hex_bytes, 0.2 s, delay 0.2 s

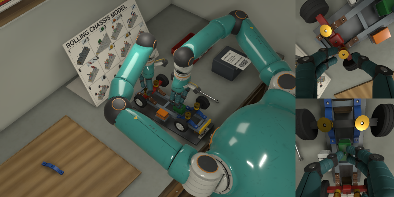R 112 1205 1071, -1 100 0, -62 0 -78, 5, tips 0 -11 145, 12 10 146, -12 11 146. L -16 1188 1132, 0 100 1, 25 1 -97, 29, tips 0 23 145, 12 -22 147, -12 -23 147. Base. Camera 1315, -1 74 67, 100 1 0

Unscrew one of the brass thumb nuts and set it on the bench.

800800800800800800F078008008008008008008008008007FD7FE84D8027FF83CC51800800800800800800800800800800800800
